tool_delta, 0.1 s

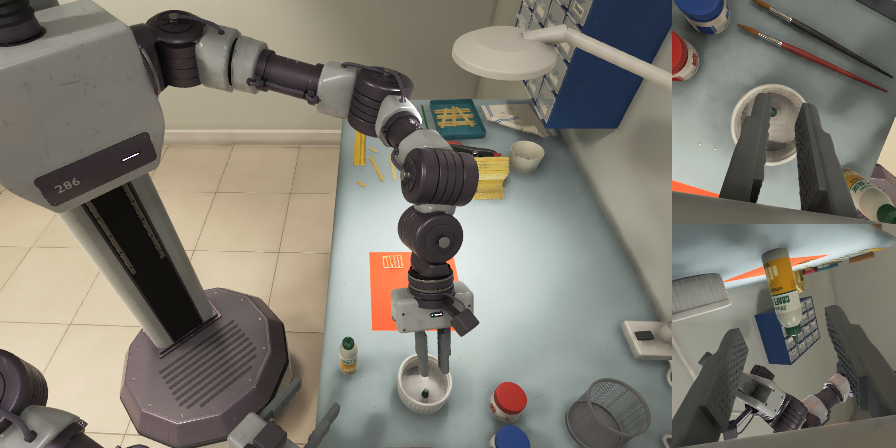R -58 668 254, 54 26 80, -83 0 56, 63. L 124 628 272, 6 86 -50, -99 0 -12, 20. Camera 739, -3 73 68, 100 4 0

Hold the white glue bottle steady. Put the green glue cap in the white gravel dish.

done
